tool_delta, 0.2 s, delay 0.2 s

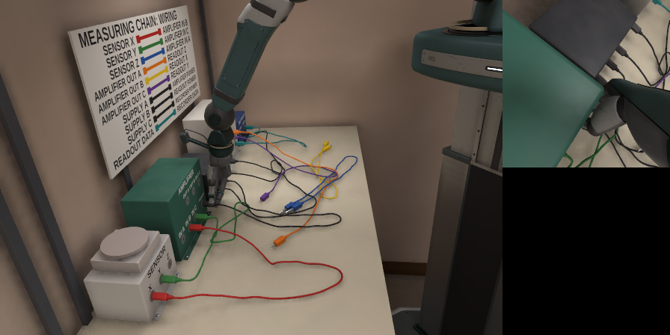R -148 520 873, -23 80 -56, 15 60 79, 6, tips 18 38 124, 28 60 126, 9 58 125. Base. Camera 567, -4 44 90, 100 9 0

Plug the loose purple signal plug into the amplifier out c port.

R512495500500501498494t503535481i493480492m496482491
